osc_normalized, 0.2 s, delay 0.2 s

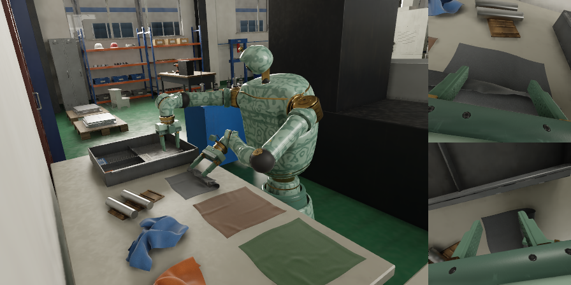R 562 -172 131, 0 1 -100, -100 0 0, 60. L 511 -4 56, 87 0 -50, 0 -100 0, 100. Base. Camera 1020 1025 570, -48 -82 -32, -85 52 -7

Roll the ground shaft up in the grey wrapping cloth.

[0.000, 0.000, 0.000, 0.000, 0.000, 0.000, -0.10, -0.016, -0.002, -0.025, 0.000, 0.000, 0.000, -0.81, 0.000, 0.000, 0.000]
